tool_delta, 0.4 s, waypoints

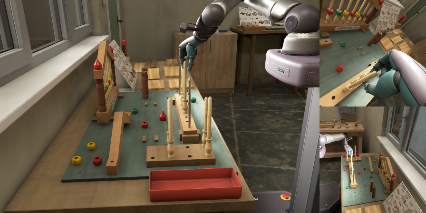R 99 250 1110, -5 100 6, -52 -8 85, 13, tips 15 27 124, 15 67 125, 7 44 67, -10 41 60, -22 40 55. Base. Camera 510, -1 35 94, 100 3 0

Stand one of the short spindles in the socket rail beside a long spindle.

R499501495500500500500t500499500i500500500m499500506r500499505l500500503
